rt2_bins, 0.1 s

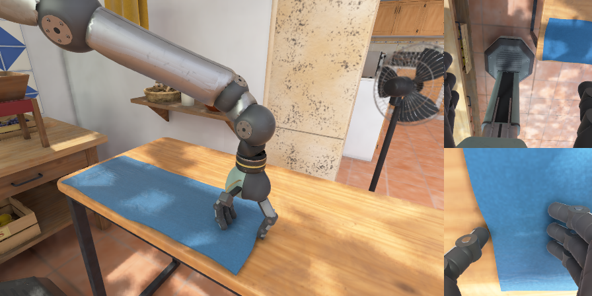R 408 -766 790, 0 2 -100, -1 100 2, 62, tips 0 -41 145, 23 39 146, 0 39 146, -23 39 146. L 482 -63 1329, 0 0 -100, 0 -100 0, 126, tips 0 76 145, 23 -74 147, 0 -74 147, -23 -74 147. Camera 18 -933 1154, 79 47 -39, 52 -86 2

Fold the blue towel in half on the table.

0 128 128 128 126 127 128 129 128 128 128 128 128 128 128 128 128 128 128 128 128 128 128 128 128 128 0 128 128 128 128 128 128 128 128 128 128 128 128
